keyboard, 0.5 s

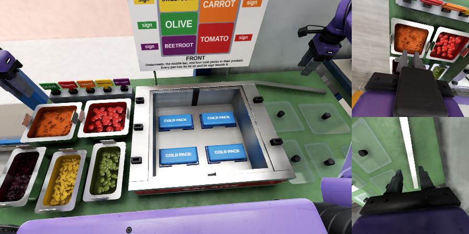R 518 451 515, 0 100 0, 18 0 98, 43. L -450 366 318, 0 100 0, 100 0 8, 18. Base. Head -4 58. Camera 1359, 0 85 53, 100 0 0

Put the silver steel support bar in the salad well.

R> d2 f81 w3
